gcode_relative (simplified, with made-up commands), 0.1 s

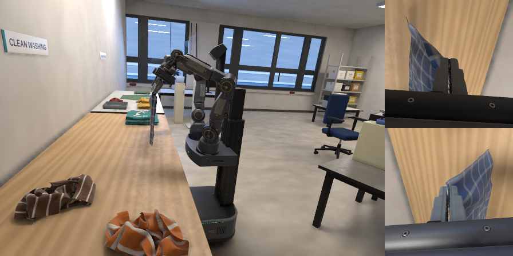R 427 -220 1160, 50 0 -86, -86 0 -50, 3. L 426 244 1171, 50 0 -86, 86 1 50, 2. Base. Camera 478 1474 1318, -21 -94 -28, -98 20 7

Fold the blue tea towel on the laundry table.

T1 G91 G1 X0.0 Y0.0 Z0.0 A0.0 B0.0 C0.0 S1.0
T2 G91 G1 X0.0 Y0.0 Z0.0 A0.0 B0.0 C0.0 S0.0
